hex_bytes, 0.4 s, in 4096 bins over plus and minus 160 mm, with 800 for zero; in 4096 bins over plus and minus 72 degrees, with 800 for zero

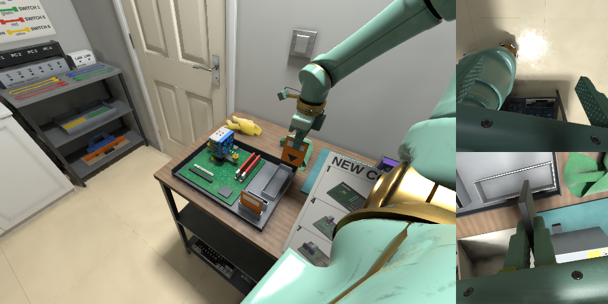R 212 384 446, 0 100 0, 58 0 82, 6. L -495 349 -306, -1 100 0, -66 0 75, 110. Base. Head -41 43. Camera 567, 0 68 73, 100 0 0

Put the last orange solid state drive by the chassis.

9AC5B68AC800800800FF1800800800800800800000800800800800800
